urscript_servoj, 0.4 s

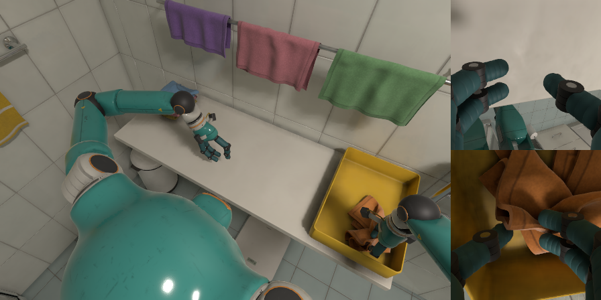R joints 81 95 -78 117 -90 71 -137, 409 -386 917, 8 -4 -100, 100 -3 8, 22, tips 0 -20 145, 12 19 146, -12 19 147. L joints 57 73 -40 129 -89 68 -13, 385 143 952, 11 -48 -87, 18 -85 49, 30, tips 0 24 145, 12 -23 147, -12 -23 147. Torso joints 467. Base. Camera -23 -189 1667, 48 37 -79, 58 -81 -2
servoj([1.4113, 1.6632, -1.3691, 2.0381, -1.5660, 1.2359, -2.3901]) # right
rq_move(211) # right
set_thumb([0.000, -0.020, 0.145]) # right
set_index([0.012, 0.019, 0.146]) # right
set_middle([-0.012, 0.019, 0.147]) # right
servoj([0.9907, 1.2813, -0.6974, 2.2510, -1.5517, 1.1844, -0.2345]) # left
rq_move(195) # left
set_thumb([0.000, 0.024, 0.145]) # left
set_index([0.012, -0.023, 0.147]) # left
set_middle([-0.012, -0.023, 0.147]) # left
set_torso([0.467])
set_base([0.000, 0.000, 0.0000])

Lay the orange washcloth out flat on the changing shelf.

servoj([1.4736, 1.6839, -1.3096, 2.0572, -1.5113, 1.3148, -2.2326]) # right
rq_move(207) # right
set_thumb([0.000, -0.021, 0.145]) # right
set_index([0.012, 0.020, 0.146]) # right
set_middle([-0.012, 0.020, 0.147]) # right
servoj([0.9908, 1.2809, -0.6977, 2.2497, -1.5511, 1.1846, -0.2353]) # left
